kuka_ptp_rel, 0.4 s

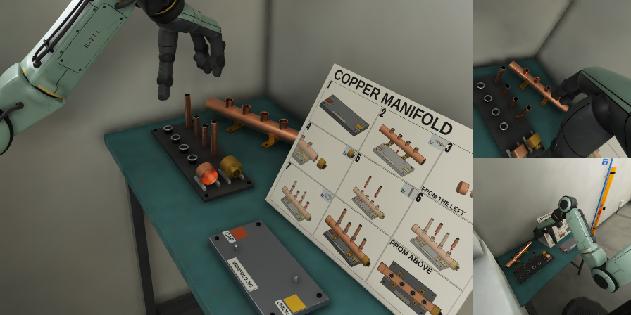R joints 36 6 130 21 -103 -25, 482 -183 243, 0 0 -100, 100 0 0, 115, tips 19 -13 147, 30 125 149, 8 126 150, -14 48 88. Torso joints 763. Base. Camera -189 -780 641, 68 49 -54, 59 -81 0

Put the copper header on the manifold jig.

PTP_REL {A1 -1.15, A2 0.56, A3 -1.59, A4 -0.72, A5 1.25, A6 0.41}
GRIP(110.1)
SET_thumb({thumb_x 0.1, thumb_y 4.6, thumb_z 0.9})
SET_index({index_x -0.1, index_y -8.1, index_z 1.0})
SET_middle({middle_x -0.1, middle_y -6.0, middle_z 0.0})
SET_ring({ring_x -0.2, ring_y -0.4, ring_z -3.4})
